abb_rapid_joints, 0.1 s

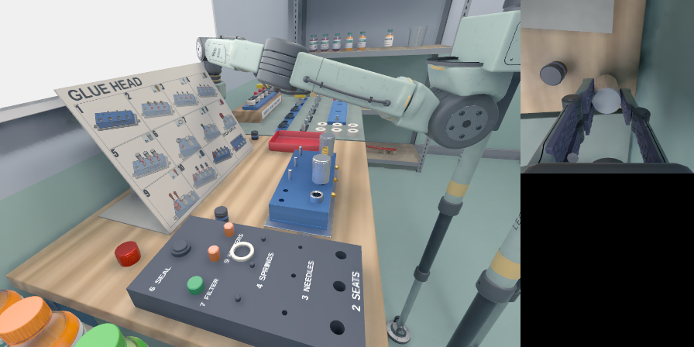R joints -12 108 99 55 -106 -89 -132, 883 -181 11, 10 0 -99, 99 0 10, 32. Torso joints 587. Base. Camera 434 593 277, 30 -82 -48, -95 -31 -6
MoveAbsJ [-11.6,108.1,99.0,54.7,-105.8,-89.0,-132.3], vmax, fine, tool0;
g_MoveTo 31.8;
Set_torso [587.5];
Set_base [0.0,0.0,0.0];

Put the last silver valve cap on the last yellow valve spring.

MoveAbsJ [-11.0,110.9,98.8,52.9,-108.7,-92.2,-131.9], vmax, fine, tool0;
g_MoveTo 22.9;
Set_torso [588.6];
Set_base [0.0,0.1,0.0];
